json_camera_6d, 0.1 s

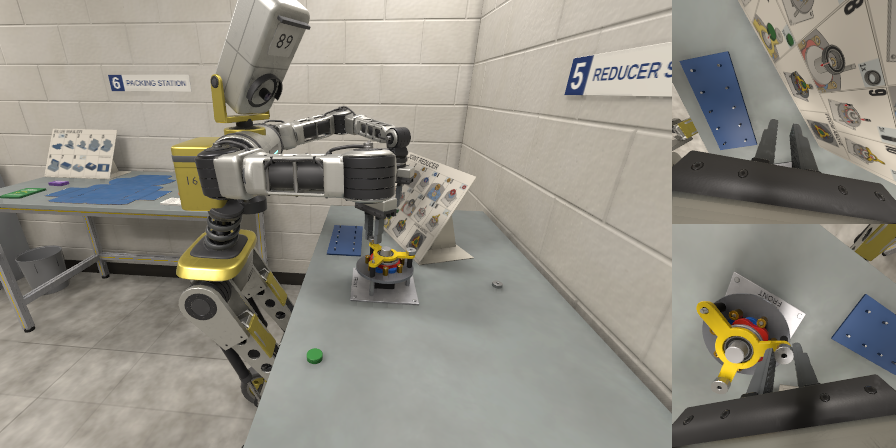R 102 35 884, -1 93 38, -60 -31 74, 25. L 188 -71 1067, -1 92 38, 88 19 -44, 18. Base. Camera 485, 1 -93 -38
{"right": {"position": [0.102, 0.035, 0.884], "rotation": [-0.801, 0.219, -0.557, -0.598, -0.308, 0.740], "gripper": 0.025}, "left": {"position": [0.188, -0.071, 1.067], "rotation": [0.482, -0.332, 0.811, 0.876, 0.188, -0.443], "gripper": 0.018}, "base": [0.000, 0.000, 0.000]}

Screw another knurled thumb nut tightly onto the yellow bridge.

{"right": {"position": [0.102, 0.036, 0.885], "rotation": [-0.992, 0.039, -0.120, -0.126, -0.377, 0.918], "gripper": 0.014}, "left": {"position": [0.188, -0.071, 1.067], "rotation": [0.482, -0.332, 0.811, 0.876, 0.189, -0.443], "gripper": 0.018}, "base": [0.000, 0.000, 0.000]}
